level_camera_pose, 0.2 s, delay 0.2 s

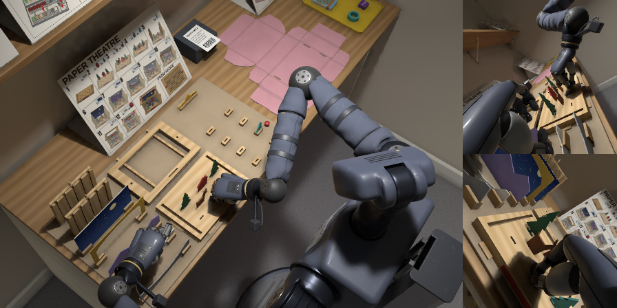R 54 1326 641, -15 96 22, -96 -19 20, 0, tips 14 42 125, 17 52 126, 7 44 69, -10 41 62, -21 40 56. L -95 1247 474, 24 85 48, -37 53 -76, 18, tips 17 -24 106, 17 -70 108, 6 -43 74, -10 -40 66, -22 -39 60. Base. Camera 2194, 6 85 52, 100 -7 0
R513832410485596522404481520000t500500500i500500500m500500500r500500500l500500500 L476812369524585548463553424018t500500500i500500500m500500500r500500500l500500500 B500500500

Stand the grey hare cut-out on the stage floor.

R513832409479594528402481493000t501506498i500494498m500500501r500500501 Lm499500500r500500499l500500499
